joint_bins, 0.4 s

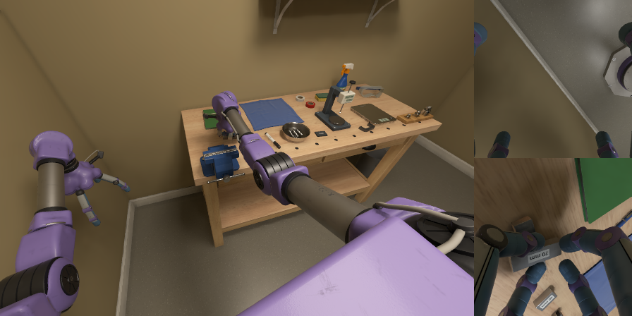R joints 56 5 41 11 -84 102, 875 -399 921, 42 -30 -86, 9 -93 37, 33, tips 0 -28 178, 25 0 176, 0 24 176, -28 0 178. L joints 49 0 55 48 -131 138, 736 258 892, 0 0 -100, 0 -100 0, 195, tips 0 110 179, 110 0 179, 0 -110 179, -110 0 179. Camera 93 -37 1534, 65 -33 -69, -45 -89 0

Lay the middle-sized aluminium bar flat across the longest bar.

133 129 122 128 130 127 64 128 119 129 136 128 129 128 136 129 119 129 128 128 128 128 128 128 128 255 128 128 128 128 128 128 128 128 128 128 128 128
